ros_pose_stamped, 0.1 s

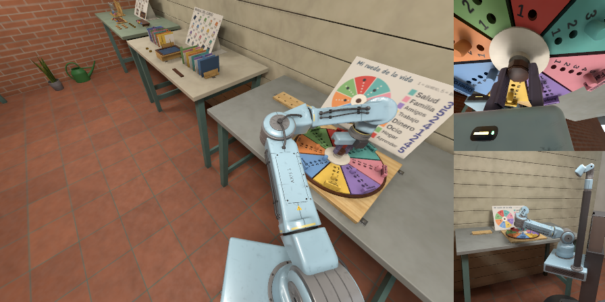R 544 -198 920, 0 0 -100, 17 -99 0, 31. Base. Camera 16 197 1448, 64 11 -76, 16 -99 0
pose: {position: {x: 0.5441, y: -0.1979, z: 0.9198}, orientation: {x: -0.996, y: -0.086, z: 0.000, w: 0.002}}
gripper: {position: 0.0309}
base: {forward: 0.0000, left: 0.0000, turn_left: 0.000}

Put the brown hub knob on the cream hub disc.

pose: {position: {x: 0.5388, y: -0.1967, z: 0.9208}, orientation: {x: -0.987, y: 0.162, z: 0.000, w: -0.002}}
gripper: {position: 0.0000}
base: {forward: 0.0001, left: 0.0000, turn_left: 0.000}
